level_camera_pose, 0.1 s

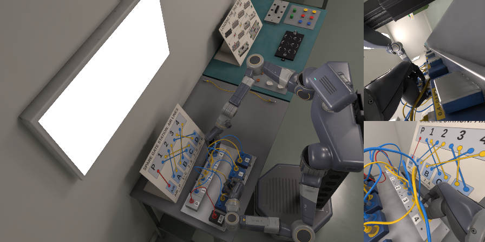R 8 1560 831, 11 81 -58, -99 3 -14, 0, tips 17 37 124, 17 57 126, 7 45 64, -10 42 58, -21 41 52. L 71 1559 667, -47 26 84, -86 7 -50, 0, tips 15 -37 106, 19 -56 109, 6 -45 63, -10 -43 56, -22 -42 50. Base. Camera 1633, -9 83 55, 99 11 0
R502890458511581442401503486000t500500500i500500500m500500500r500500500l500500500 L518890417453526584414507450000t500500500i500500500m500500500r500500500l500500500 B500500500

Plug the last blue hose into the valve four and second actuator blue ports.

R502891457512582444401504486000t499509497i501491497m500499503r500499501l500499502 L517892416453526584414507450000t504486492i502515490r500500501
